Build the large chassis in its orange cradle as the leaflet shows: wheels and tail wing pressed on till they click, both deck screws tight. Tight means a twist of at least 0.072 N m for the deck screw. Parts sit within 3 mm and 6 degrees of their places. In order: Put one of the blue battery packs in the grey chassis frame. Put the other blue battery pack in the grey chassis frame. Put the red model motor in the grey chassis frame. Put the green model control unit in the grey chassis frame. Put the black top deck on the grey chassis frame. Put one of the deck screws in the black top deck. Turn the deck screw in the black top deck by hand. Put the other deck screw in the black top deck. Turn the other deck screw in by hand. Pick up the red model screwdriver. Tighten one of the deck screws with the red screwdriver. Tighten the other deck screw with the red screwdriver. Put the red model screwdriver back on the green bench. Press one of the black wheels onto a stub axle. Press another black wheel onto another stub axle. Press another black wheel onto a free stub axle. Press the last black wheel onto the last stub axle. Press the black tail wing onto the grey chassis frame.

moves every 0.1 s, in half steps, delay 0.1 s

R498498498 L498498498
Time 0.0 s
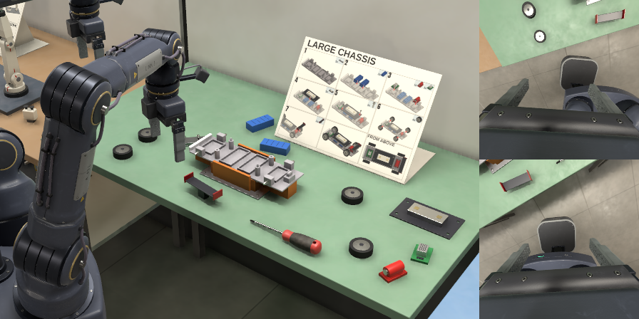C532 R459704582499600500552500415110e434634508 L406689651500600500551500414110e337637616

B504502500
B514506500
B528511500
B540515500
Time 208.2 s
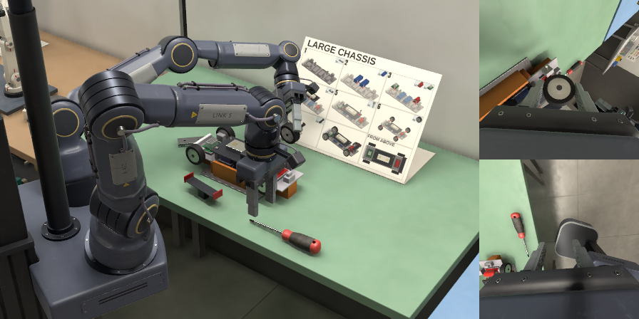C532 R510723552499600500439500421049e446640511 L531745658507558419547426451055e454693677

L514572492
L494564494
L488546492
L490524494
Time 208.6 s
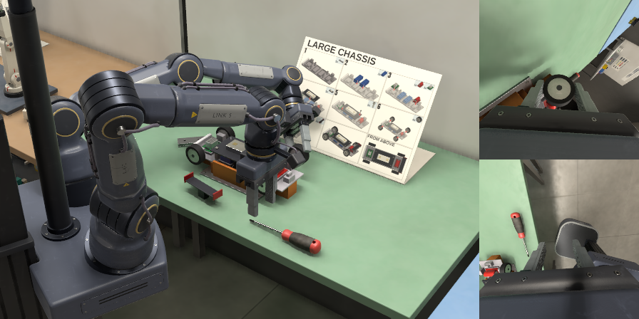C532 R510723552499600500439500421049e446640511 L535760655513554417552425460055e457704677

hold
hold
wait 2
L496498502
hold
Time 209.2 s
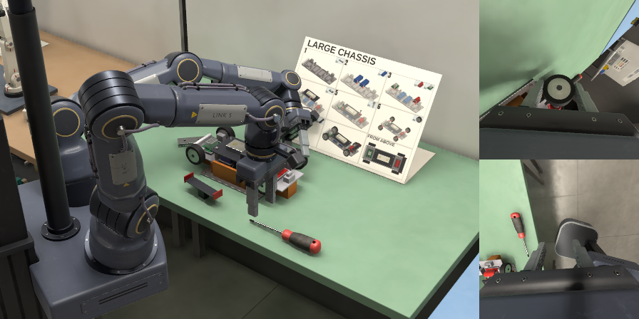C532 R510723552499600500439500421049e446640511 L534761655513554417552425459055e457704677

hold
hold
L494498500
L492498498498502502500
L490500494
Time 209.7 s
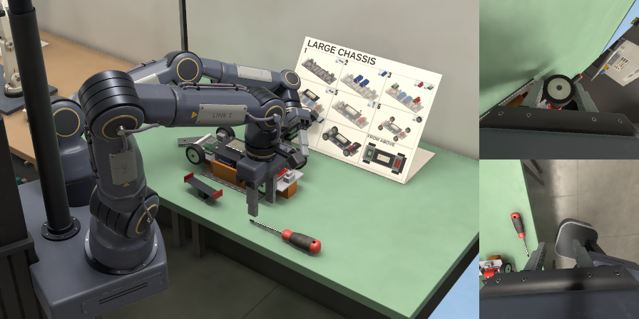C532 R510723552499600500439500421049e446640511 L534761655513554417552425459055e457703677

L490500490
L490498492
hold
L494496498
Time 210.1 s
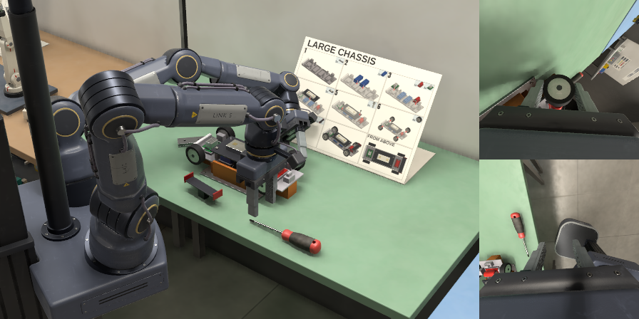C532 R510723552499600500439500421049e446640511 L533761654512553416553425460055e456702678

hold
hold
hold
L492496494
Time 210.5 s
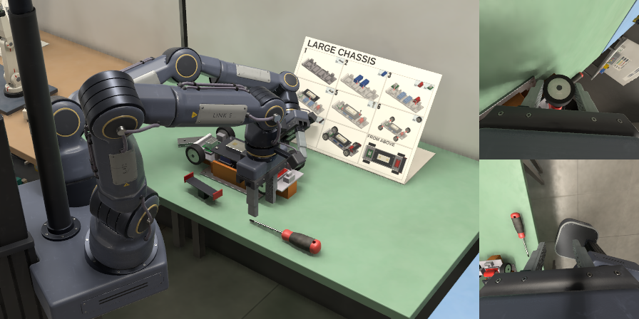C532 R510723552499600500439500421049e446640511 L532761653512554416553425460055e456701678

L488496488
L484496486
L484496486
L484498486
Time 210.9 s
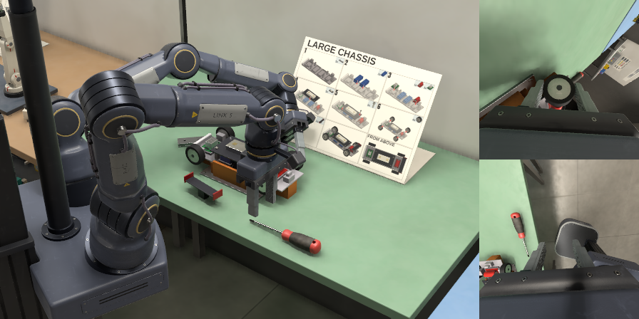C532 R510723553499600500439500421049e446640511 L531761652513554417553425459055e455698678

hold
hold
hold
hold
L490500492
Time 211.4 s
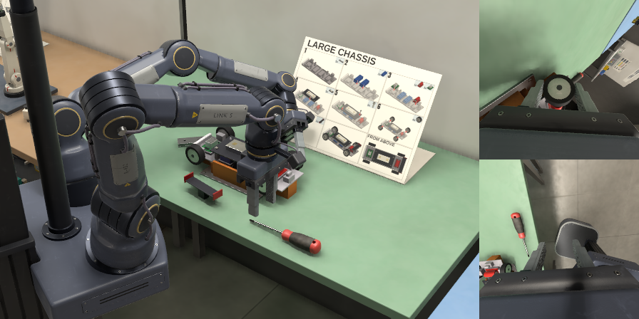C532 R510723552499600500439500421049e446640511 L531761652514555417553425459055e454696678

L492500496
L496498500
L498498502
hold
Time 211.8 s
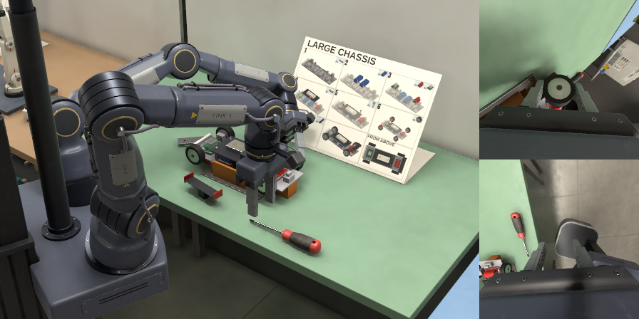C532 R510723552499600500439500421049e446640511 L531761652512554417553425460055e455698678

L498496504
hold
hold
L496496500500500500515
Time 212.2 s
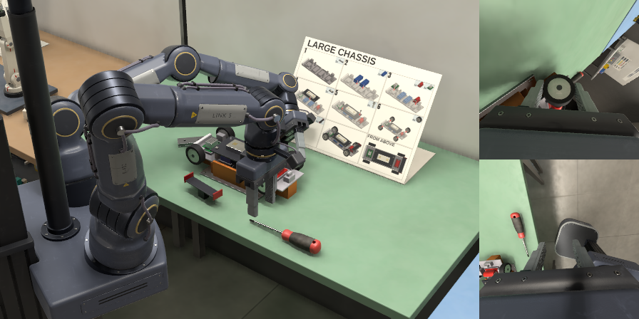C532 R510723552499600500439500421049e446640511 L532761652512554416553425460055e456700678

hold
hold
hold
hold
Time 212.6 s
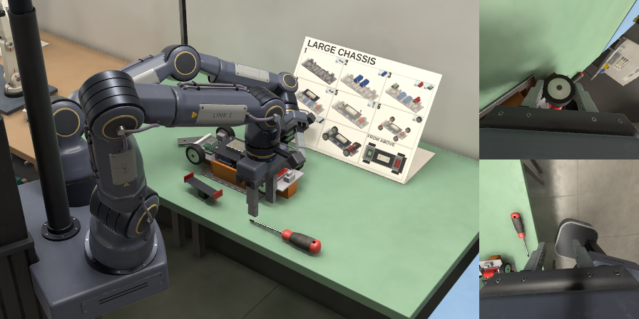C532 R510723552499600500439500421049e446640511 L532761653512554416553425460066e455699678

L496500498
hold
hold
hold
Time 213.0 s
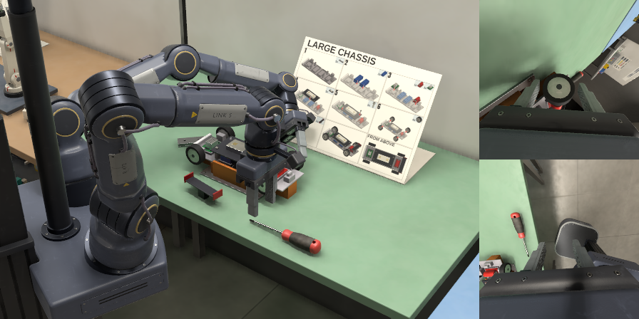C532 R510723552499600500439500421049e446640511 L531761652512554416553425460070e455699678

L504474510
L508444518
L506420514502502498500
L496406504504508498478
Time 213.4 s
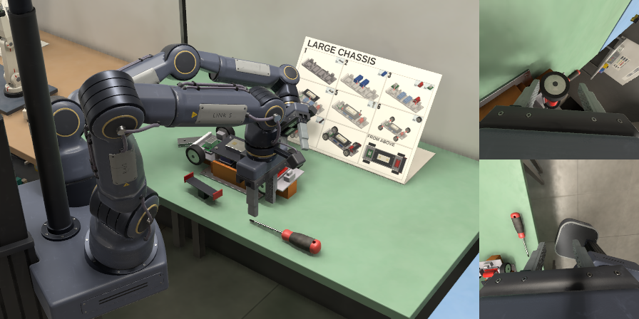C532 R510723552499600500439500421049e446640511 L532754655512554417553426459072e456699678

L460426482516528498500
L420458470532548496500e490410460
L402486466538560492500
L398500466540564490500
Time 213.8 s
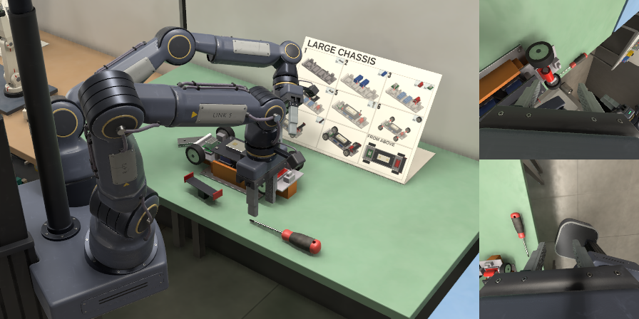C532 R510723552499600500439500421049e446640511 L522741651494566425538433437061e454685673

L398506470540564486500
L400506470540562482500
L406506472538560478500
L408504472536558476500
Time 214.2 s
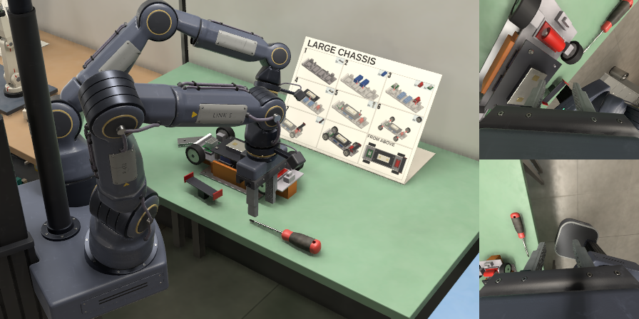C532 R510723552499600500439500421049e447640511 L501743644475586456496454411049e446663662

L410502472532556472500
L414502472530556470500
L418510468526554468500
L426520468522548468500
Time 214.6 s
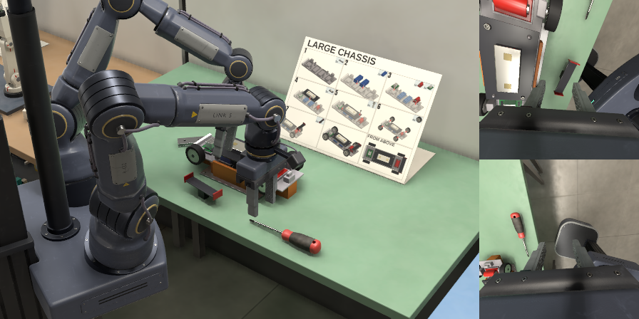C532 R510723552499600500439500421049e447640511 L483744638484598488451481415049e429646653

L440538474516536474500
L460552482508524484500
L478552492504512492500
L492542498
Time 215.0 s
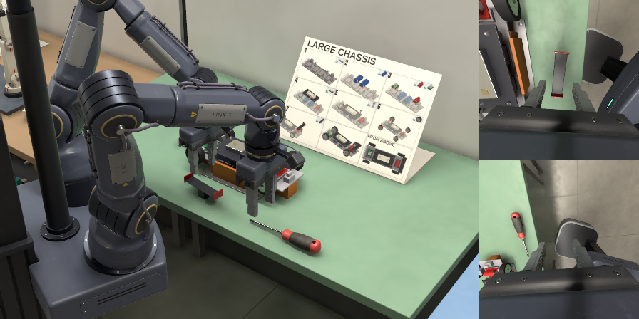C532 R510723552499600500439500421049e447639512 L472753633499600500430499429049e418639649

L496524500
hold
hold
hold
L498524502
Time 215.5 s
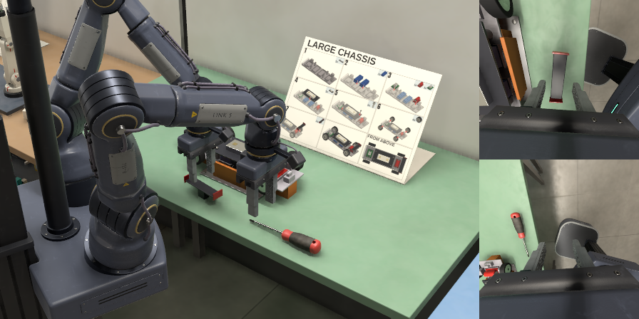C532 R510723552499600500439500421049e447640512 L472757633499600501430500429049e421641648

L498548504
L498552504500502500500
L498540502
L498520502
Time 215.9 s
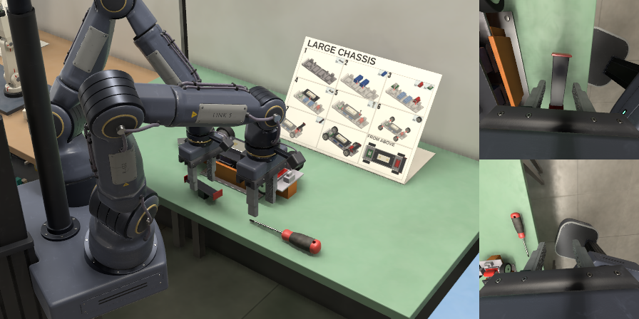C532 R510723552499600500439500421049e447640512 L472766633499600500429500429049e429644647

hold
L498498500
L498498500500500500460
L498498500500500500460
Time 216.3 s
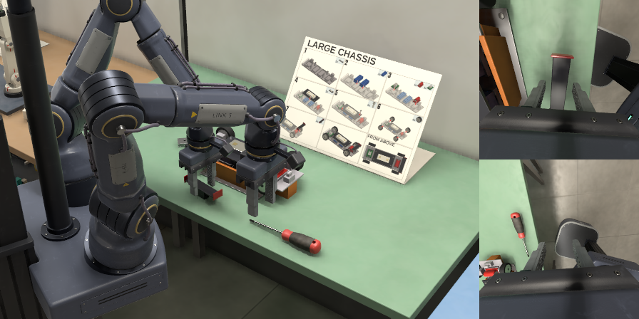C532 R510723552499600500439500421049e447640511 L472768633499600501429500429049e430645647

L498498500500500498460
L498500500500500498460
hold
hold
